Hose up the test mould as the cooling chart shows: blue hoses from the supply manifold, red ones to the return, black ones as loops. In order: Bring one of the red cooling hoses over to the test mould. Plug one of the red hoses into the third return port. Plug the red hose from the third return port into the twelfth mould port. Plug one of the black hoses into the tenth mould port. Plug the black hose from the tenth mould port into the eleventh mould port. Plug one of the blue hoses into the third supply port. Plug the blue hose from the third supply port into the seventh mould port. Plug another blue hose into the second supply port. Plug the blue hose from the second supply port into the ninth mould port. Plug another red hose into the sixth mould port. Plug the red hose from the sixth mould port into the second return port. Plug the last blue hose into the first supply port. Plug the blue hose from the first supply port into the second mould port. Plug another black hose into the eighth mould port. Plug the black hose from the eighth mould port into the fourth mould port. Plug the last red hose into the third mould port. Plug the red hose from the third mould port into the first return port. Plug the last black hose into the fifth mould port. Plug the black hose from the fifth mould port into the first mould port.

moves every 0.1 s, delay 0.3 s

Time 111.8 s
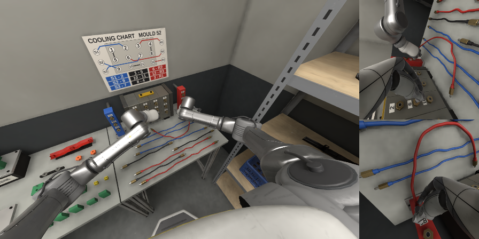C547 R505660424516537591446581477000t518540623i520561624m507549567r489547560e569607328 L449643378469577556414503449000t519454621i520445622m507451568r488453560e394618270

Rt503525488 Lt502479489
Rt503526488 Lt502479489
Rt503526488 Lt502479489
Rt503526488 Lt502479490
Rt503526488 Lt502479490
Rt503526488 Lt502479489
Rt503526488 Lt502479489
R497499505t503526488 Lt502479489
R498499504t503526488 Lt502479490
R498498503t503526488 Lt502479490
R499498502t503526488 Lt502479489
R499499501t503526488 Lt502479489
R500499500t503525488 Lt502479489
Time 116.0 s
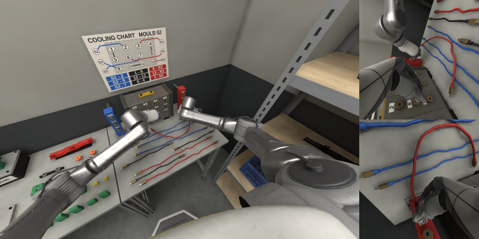C547 R506659422516537592446581477000t518541624i519561625m507548568r489546560e572607327 L450644377469577556414503449000t519454621i520445622m507451568r488453560e395618269

R499499499t499494501i499505501m500500502 Lt502479489
Rm500500502 Lt502479490
Rt500501500i500499500m500500504 Lt502479490
Rt500501500m500500502 Lt502479489
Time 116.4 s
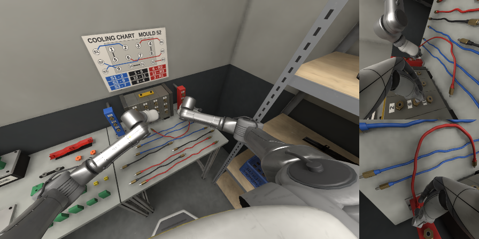C547 R506659423516537592446581477010t517533622i518570623m507546576r489543570e571607327 L450644377469577556414503449000t519454621i520445622m507451568r488453560e394618269

Rm500501502 Lt502479489
R500498498 Lt502479490
R498496492 L494499495t501485492i503514490m499500502r501501501
R495492484 L488499491t499499498i500500497m499501505r501503506
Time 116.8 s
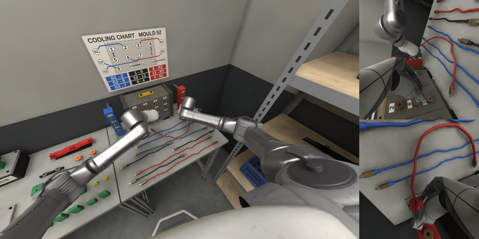C547 R505659423516537592446581477012t516531622i518571624m507546579r489543571e571607327 L450644377469577556414503449000t519454621i520445622m507451568r488453560e395618269

R488488476499500499500 L479498487t498512501i498487501m499501510r500502506
R481484470498500498500 L473498483t498514502i498485502m500501506r500503508
R475483468497500498500 L470499482r500501506
R472484469496500498500 L470499482m500500502
